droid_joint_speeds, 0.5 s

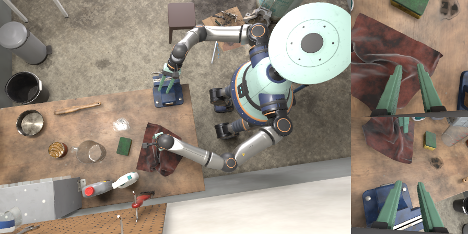R joints 72 20 -41 92 -115 91 -20, 551 -37 202, 42 49 -77, 90 -34 27, 30. L joints 94 29 -86 59 -90 80 40, 630 202 104, 26 -14 -96, 16 -97 19, 29. Torso joints 318. Camera 553 328 1353, -3 -19 -98, -99 14 1

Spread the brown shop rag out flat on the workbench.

[-0.01, -0.47, -0.19, -0.72, -0.28, -0.41, 0.22, 0.62, 0.07, 0.08, -0.18, -0.01, -0.25, 0.15, 0.92, 0.64, 0.000]
